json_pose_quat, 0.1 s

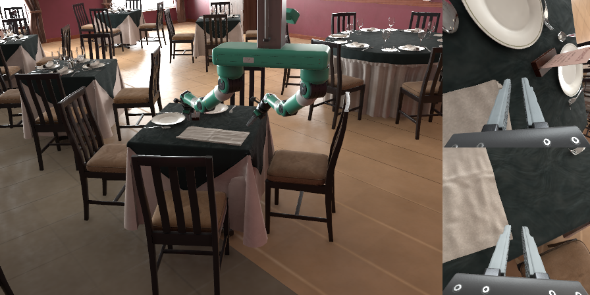R 447 229 804, 24 58 -78, 92 -39 0, 20. L 445 634 811, 59 22 -77, 80 -9 59, 20. Base. Camera -1861 -416 1757, 85 31 -42, 33 -94 -4
{"right": {"position": [0.447, 0.229, 0.804], "rotation": [0.186, -0.787, -0.519, -0.277], "gripper": 0.020}, "left": {"position": [0.445, 0.634, 0.811], "rotation": [0.136, 0.670, 0.662, 0.307], "gripper": 0.020}, "base": [0.000, 0.000, 0.000]}

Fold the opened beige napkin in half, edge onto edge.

{"right": {"position": [0.433, 0.225, 0.814], "rotation": [0.186, -0.780, -0.535, -0.267]}, "left": {"position": [0.438, 0.626, 0.820], "rotation": [0.110, 0.740, 0.588, 0.307]}}
